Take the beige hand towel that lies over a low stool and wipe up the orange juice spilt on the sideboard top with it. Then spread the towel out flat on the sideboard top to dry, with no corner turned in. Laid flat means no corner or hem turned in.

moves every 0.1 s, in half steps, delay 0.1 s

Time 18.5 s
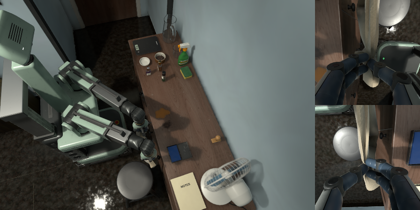C563 R487803320500600500596500527000t500493646i512505647m488504647e465750330 L474803363500600500404500473000t500508646i512495647m488495647e454748378

R483492645 L483494645
R487498646 L487500644
R496504641 L496506641
R516514630 L518514630
R541522614 L540522616
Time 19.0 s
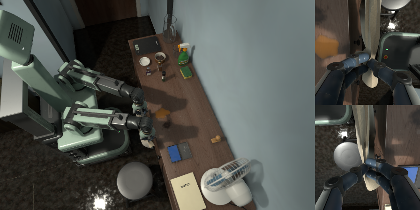C563 R486803349500600499596500527000t500493646i512505647m488504647e463751354 L473803392500600500404500473000t500508646i512495647m488495647e452749403

R567532589 L567532589
R585540566 L584538568
R597542550 L597540550
R601540538 L603540539
R604532535 L606532535
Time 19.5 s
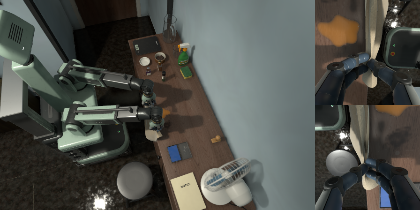C563 R503811363499600500596501527000t500493646i512505647m488504647e479756365 L490811406500600500404500473000t500508646i512495647m488495647e467755415

R604524533 L604524533
R605514531 L604514533499500496500
R605510531 L605510531499500494500
R605506531 L605506531498500489500
R605506531 L602506532499500484500
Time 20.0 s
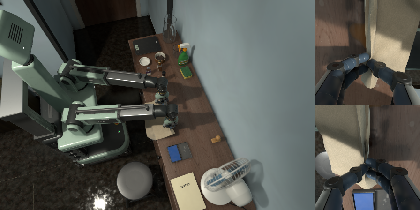C563 R522815369499600500596501527000t500493646i512505647m488504647e496758369 L509814412501600499404501473000t500508646i512495647m488495647e483758418

R605506531499500494500 L602504532496500477500
R603506530499500492500 L600506532494500471500
R595508529500500488500 L595508529495500467500
R585510526500500488500 L585512526495500465500
R564518518 L564520520496500471500
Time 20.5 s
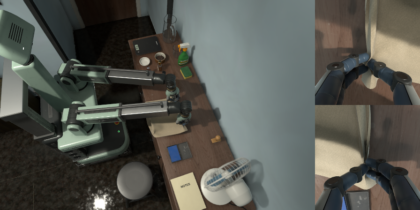C563 R545817375504600500596496527000t500493646i512505647m488504647e517759375 L532816418521598496406519472000t500508646i512494647m488495647e495760426

R543528513 L540528514
R519536505 L519534505t500461470
R506538501500500500500 L508536501500500498500
R498532498500500502500 L502532500
R498524498 L498524500500500502500
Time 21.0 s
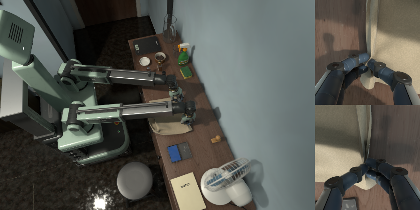C563 R550823377506600500596495527000t500493646i512505647m488504647e522765376 L537823420528596495407525472000t500508646i512494647m488495647e496767428

R498514498 L498514498
hold
hold
hold
Rt500539470i500469480m500469480 Li500532479m500531480
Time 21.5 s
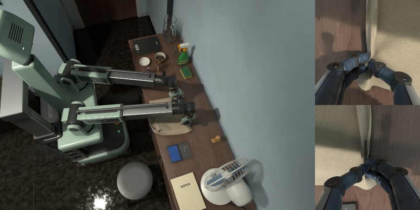C563 R550825377505600500596495527000t500493646i512505647m488504647e522767376 L537825420527596495407524472000t500508646i512494647m488495647e496768428

Rt500521488i500487494m500488494 Lt500474482i500519488m500519488
Rt500478504i500529505m500530505 Lt500502496i500494497m500493498
Rt500445502i500553503m500552503 Lt500523500i500475500m500475500
Rt500441500i500562498m500563498 Lt500528500i500472500m500471500
Rt500455495i500542494m500542495 Lt500525501i500475500m500476500
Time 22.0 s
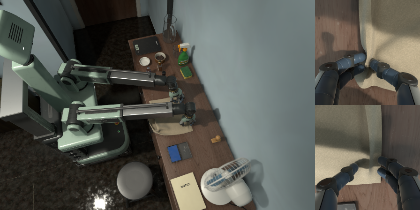C563 R550825376505600500596495527081t500450650i512548652m488547652e522767376 L537825420527596495407524472031t500525645i512477647m488476647e496768428

Rt500480495i500520495m500520495 Lt500512500i500489500m500490500
Rt500493498i500506498 Lt500505500i500497500
hold
Li500501500m500501500
Rt500501500 Lt500501501i500501500
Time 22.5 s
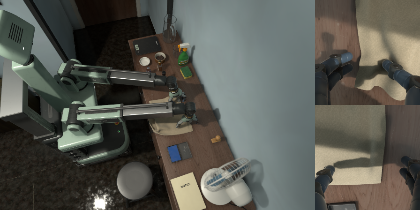C563 R550825376505600500596495527120t500431646i512567647m488567647e522767376 L537825420527596495407524472052t500536645i512466646m488466646e496768428

hold
hold
hold
hold
Lt500500501
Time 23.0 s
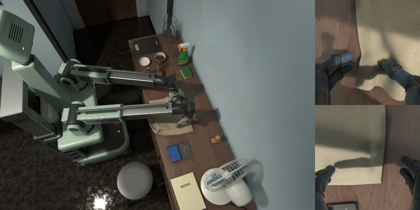C563 R550825377505600500596495527119t500432646i512567647m488567647e522767376 L537825420527596495407524472052t500535646i512467646m488467646e496768428

hold
R500494500 L500496502t500499500
R500492500 L500492502
R500484502 L500484502
R498478502 L498476500
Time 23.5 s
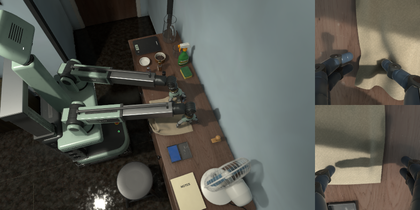C563 R550824376505600500596495527119t500432646i512567647m488567647e522766376 L537824420527596495407524472050t500534646i512467646m488467646e496768428

R490468498 L490468498
R481466495 L481462495
R480472497500496500500 L478458499
R484482501500488500500 L479454505
R487488508500478502500 L479434515
